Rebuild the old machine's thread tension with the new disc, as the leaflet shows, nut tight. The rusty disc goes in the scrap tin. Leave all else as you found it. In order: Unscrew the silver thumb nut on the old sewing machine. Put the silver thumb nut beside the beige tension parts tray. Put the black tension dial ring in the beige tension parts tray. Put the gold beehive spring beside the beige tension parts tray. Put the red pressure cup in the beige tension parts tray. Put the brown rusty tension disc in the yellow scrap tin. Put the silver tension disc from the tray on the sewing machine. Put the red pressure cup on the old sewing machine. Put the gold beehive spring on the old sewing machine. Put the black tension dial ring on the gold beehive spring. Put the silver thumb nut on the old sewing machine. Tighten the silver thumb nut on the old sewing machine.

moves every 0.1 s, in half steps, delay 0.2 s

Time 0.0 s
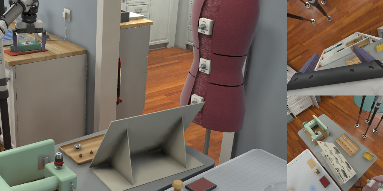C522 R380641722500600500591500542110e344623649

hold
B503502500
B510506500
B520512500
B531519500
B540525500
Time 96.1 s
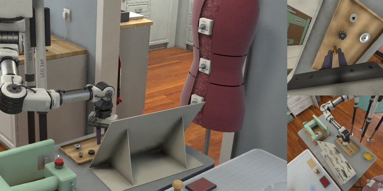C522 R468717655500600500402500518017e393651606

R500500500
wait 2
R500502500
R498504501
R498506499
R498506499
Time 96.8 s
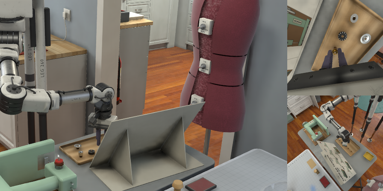C522 R468717655500600500402500518017e392651606

R499506498
R499506498
R499506498
R500506500
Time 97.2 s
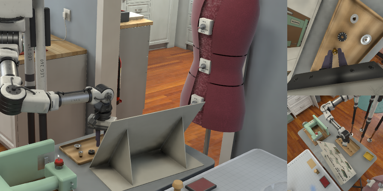C522 R468719655500600500402500518017e392652606

R500506500
R500506500
R500504500
R500504500
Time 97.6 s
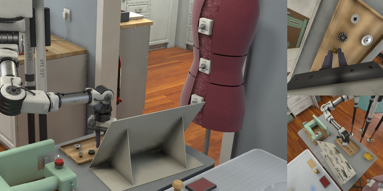C522 R468720655500600500402500518017e392652606

R500504500
R500504500
hold
R500498500
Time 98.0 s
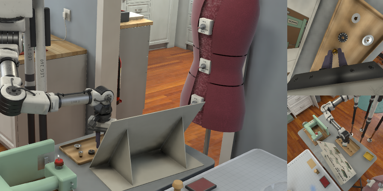C522 R468720655500600501402500518017e392652607

hold
hold
hold
hold
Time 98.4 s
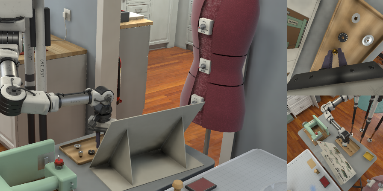C522 R468720655500600500402500518017e392652607

hold
R500500500500500500509
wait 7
R500494500
R499484498
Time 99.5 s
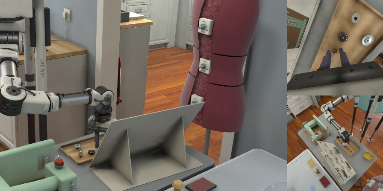C522 R468720655500600500402500518026e392652607

R499468498
R500450500
R499432496
R500416492500500500503
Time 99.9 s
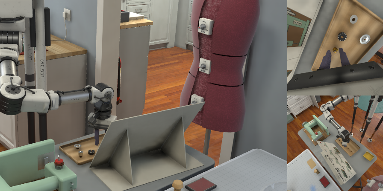C522 R468714655500600500402500518026e392650606

R495410483e496452487
R493410477
R494412471
R494414464
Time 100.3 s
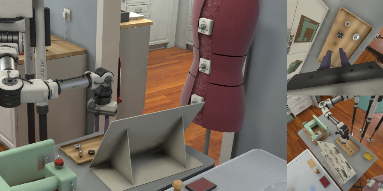C522 R467696652500600500402500518029e391641603

R489422453
R484432442
R477450427e451470487
R470468417500500500503e443476489
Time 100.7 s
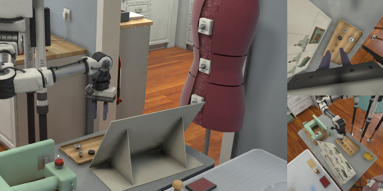C522 R465679642500600500402500518029e385633600

R469484413
R470494415
R467500414
R464500410
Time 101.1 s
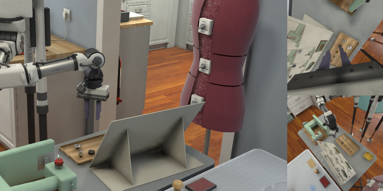C522 R459675625500600501402500518032e373631598

R462498409e448494500
R459494408e452486501
R462494409
R466494410498500501503
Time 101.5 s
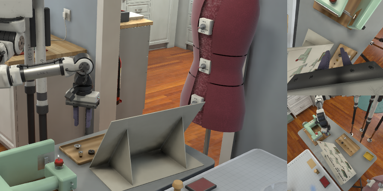C522 R451674606500600501402500518032e362630598

R468494409
R466496410
R467508412
R468522417e482502503
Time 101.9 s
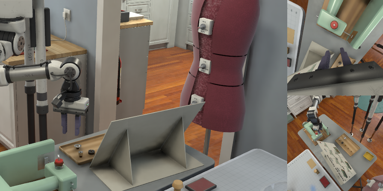C522 R444673587500600500402500518033e356629599

R477548440500500500500e488516503
R486568466e493530504
R494570487e495532504
R496556495
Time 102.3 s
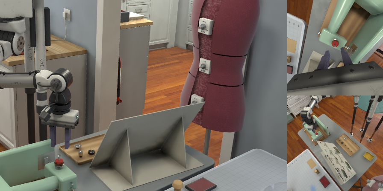C522 R440682574500600501402500518035e354632599

R498538499
R500520500
R502510499
hold
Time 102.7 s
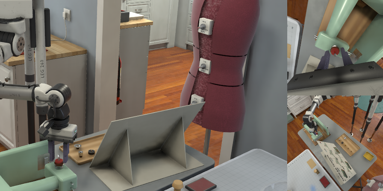C522 R439691573500600500402500518035e353637600

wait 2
R498498501500500500497
hold
R500500500
hold
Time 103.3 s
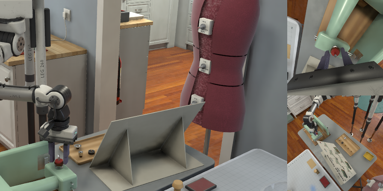C522 R439691573500600500402500518035e353637600

R501500502500500500497
R500500500
R500500500500500500497
hold
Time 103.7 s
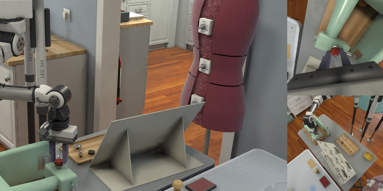C522 R439691573500600500402500518029e353637600

R500500500500500500497
R500500500
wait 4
R500498500
R500496500
R500492500
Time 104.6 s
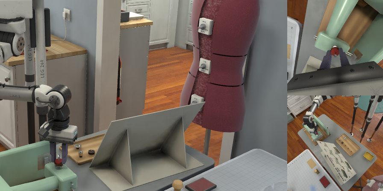C522 R439691573500600500402500518025e353637600

R500488500
R500486500
R500486500
R500484500
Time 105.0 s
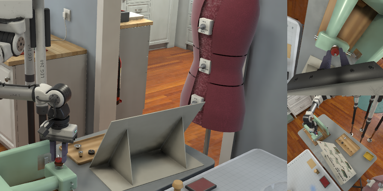C522 R439689573500600500402500518025e353636600

R502484499
R502486501
R501488502
R501486502
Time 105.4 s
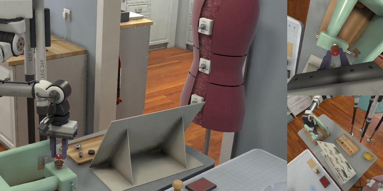C522 R439686573500600500402500518025e353635600

R498484501
R498478501
R498472501
R502464506e499474498
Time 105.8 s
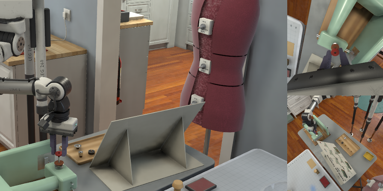C522 R439683573500600500402500518025e353633599

R508458514e503470497
R519464536e510480497
R527480559
R538494577
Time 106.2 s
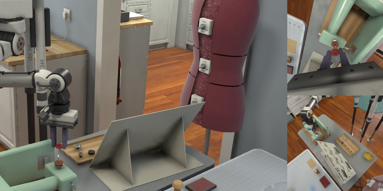C522 R440675576500600500402500518025e354629599

R543504586
R546506589
R544506589e541502497
R544506589
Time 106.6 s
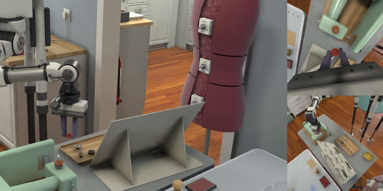C522 R448674592500600500402500518025e360630598

R545504587
R543506586
R541506586
R542508590e559502504
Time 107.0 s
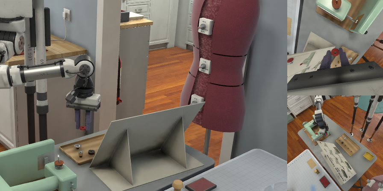C522 R457675610500600500402500518025e370631598

R545508593e566498506
R544508591e569500510
R544508589e570506513
R543508588e576504518
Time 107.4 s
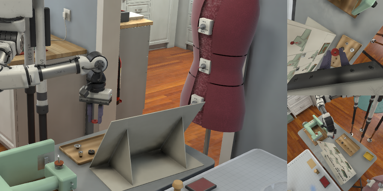C522 R466677629500600500402500518025e383631600

R541514588e570508520
R533532580e560518521
R526554570e547526520
R516576558e534536517
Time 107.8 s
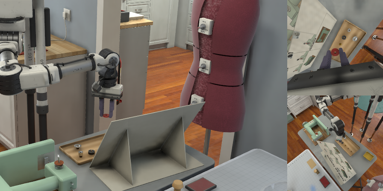C522 R474679648500600500402500518025e398633604

R509584547
R505588538
R504584530
R503578520
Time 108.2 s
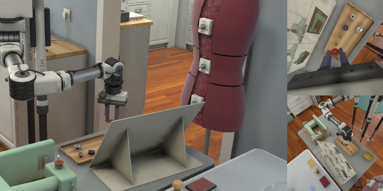C522 R477695659500600500402500518025e403641608

R501568512e503528510
R501556504
R501544502
R502530499
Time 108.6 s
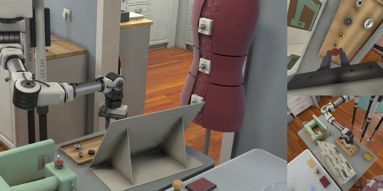C522 R478711663500600500402500518025e404648610

R502518499
R500508500
hold
R500500500
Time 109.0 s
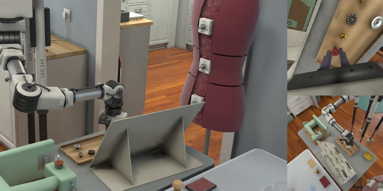C522 R478717663500600500402500518025e404651611

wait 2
R500502500
R498504501
R498506499
R498506499
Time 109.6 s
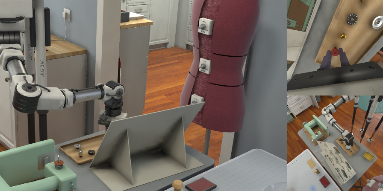C522 R478717663500600500402500518025e404651611

R498506501
R498506501
R500506500
R500506500
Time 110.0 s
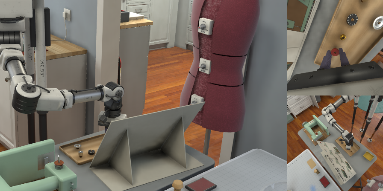C522 R477718663500600500402500518025e404651611

R500506500
R500506500
R500506500
hold
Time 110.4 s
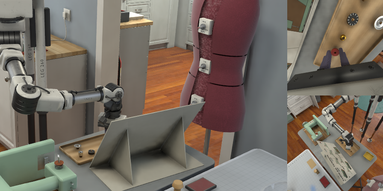C522 R477720663500600500402500518025e404652611

R500500500
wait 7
R502502501
R502504501
R500500500
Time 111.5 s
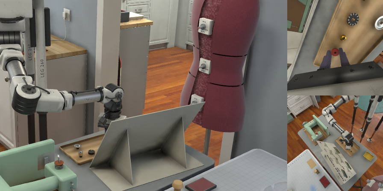C522 R477720663500600500402500518025e404652611

hold
hold
hold
hold
hold
R500500500500500500510
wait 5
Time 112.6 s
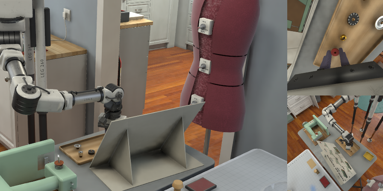C522 R477720663500600500402500518034e404652611

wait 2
R500492500
R500482500
R500464500
R499450498
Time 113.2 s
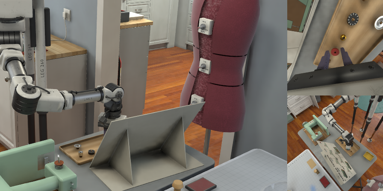C522 R477718663500600500402500518035e404652611

R498432492
R497418488
R496410478e493452483
R496410470e489448482
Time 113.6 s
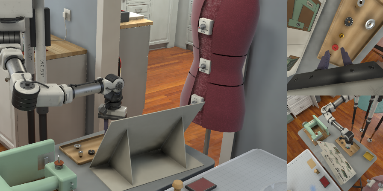C522 R477705662500600500402500518035e403646609

R496410464
R495412460
R490420451
R481432439500500500503
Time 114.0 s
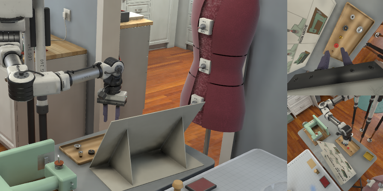C522 R476686654500600500402500518035e401636605

R471456427
R465476419e434484479
R461490413e435490483
R461496411e429494485
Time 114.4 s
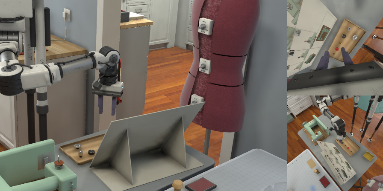C522 R471676640500600500402500518038e390631601

R459500412
R457498414
R457498414
R459498412
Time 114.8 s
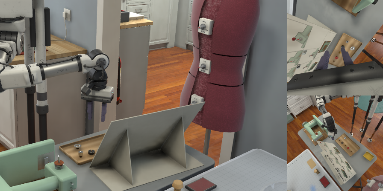C522 R462675622500600500402500518038e376631599

R458498410
R456496411e450488500
R454494411
R454494411
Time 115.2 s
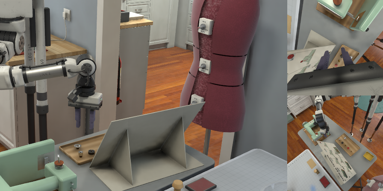C522 R454674603500600501402500518038e365631598

R454496411
R457498412
R460512416
R466530424500500500503e482506503
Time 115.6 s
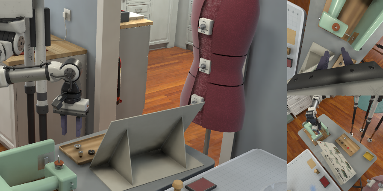C522 R444673584500600501402500518038e356630599

R477556448e488518503
R489572474e495528504
R498570494498500501500
R500556500
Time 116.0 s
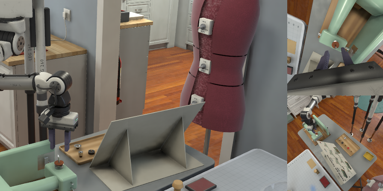C522 R440684573500600501402500518039e354634599

R499538502
R499522502
R501508502
hold
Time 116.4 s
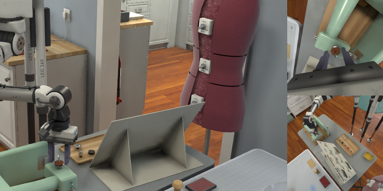C522 R439692573500600500402500518041e353638600

hold
hold
R498502501500500500497
hold
hold
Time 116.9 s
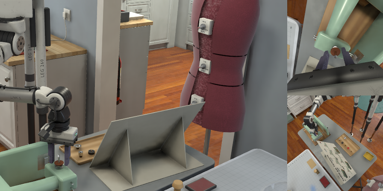C522 R439693573500600500402500518041e353638600

R500500500500500500497
hold
R500500500500500500497
hold
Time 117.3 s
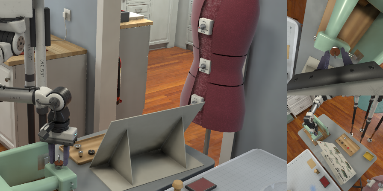C522 R439693573500600500402500518036e353638600

R500500500500500500497
hold
R500500500500500500497
hold
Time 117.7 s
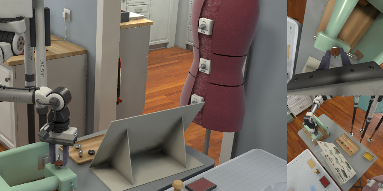C522 R439693573500600500402500518030e353638600

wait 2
R500498500
R500496500
R500492500
R500490500
R500488500
R500486500
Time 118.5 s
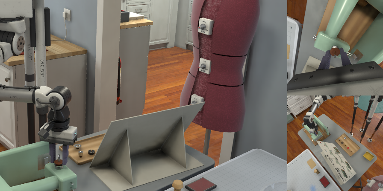C522 R439691573500600500402500518030e353638600

R500486500
R500486500
R498486501
R498484501
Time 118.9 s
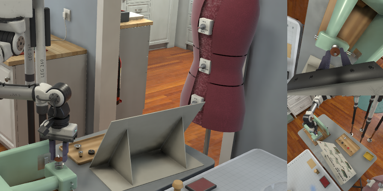C522 R439689573500600500402500518030e353637600

R498484501
R498484501
R500486500
R500486500
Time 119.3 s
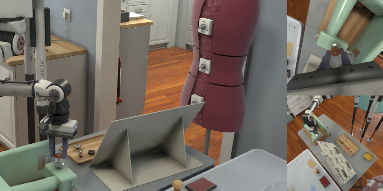C522 R439685573500600500402500518030e353635600

R500484500
R499484498
hold
R500498500
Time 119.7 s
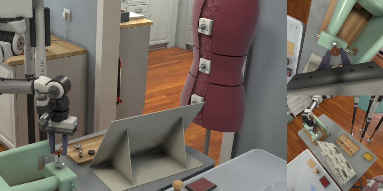C522 R439682573500600500402500518030e353634600

hold
hold
R498490501e498486499
R499480502
R500468508
